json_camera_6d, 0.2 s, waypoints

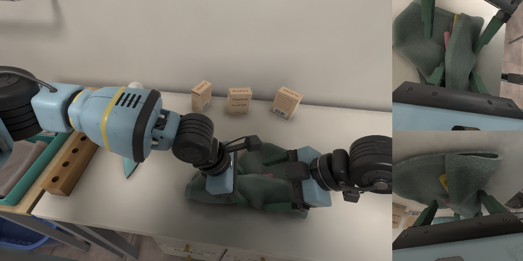R 177 129 461, -54 37 76, -15 84 -51, 98. L 111 141 463, 55 61 57, -15 75 -65, 54. Base. Head 9 49. Camera 1282, 0 -66 -75
{"right": {"position": [0.177, 0.129, 0.461], "rotation": [0.828, 0.392, 0.401, -0.150, 0.845, -0.514], "gripper": 0.098}, "left": {"position": [0.111, 0.141, 0.463], "rotation": [0.819, -0.276, -0.504, -0.149, 0.745, -0.650], "gripper": 0.054}, "base": [0.000, 0.000, 0.000], "head": [0.152, 0.849]}

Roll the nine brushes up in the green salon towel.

{"right": {"position": [0.175, 0.131, 0.462], "rotation": [0.828, 0.399, 0.395, -0.150, 0.835, -0.529], "gripper": 0.092}, "left": {"position": [0.111, 0.141, 0.463], "rotation": [0.819, -0.276, -0.502, -0.149, 0.743, -0.652], "gripper": 0.054}, "base": [0.000, 0.000, 0.000], "head": [0.154, 0.849]}
